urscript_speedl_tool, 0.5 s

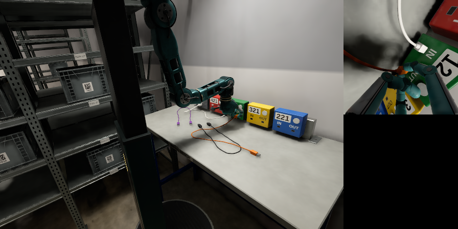R 340 430 929, 53 76 36, 63 -65 43, 23, tips 0 29 106, 13 8 149, -13 8 150. Base. Camera 479, -4 38 93, 99 10 0

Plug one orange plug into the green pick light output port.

speedl(in_tool([0.000, 0.032, 0.028, 0.00, 0.00, 0.00]), a=5)
rq_move(241)
set_thumb([0.000, 0.000, 0.000])
set_index([0.006, 0.003, 0.004])
set_middle([-0.007, 0.005, 0.004])
set_base([0.000, 0.000, 0.000])
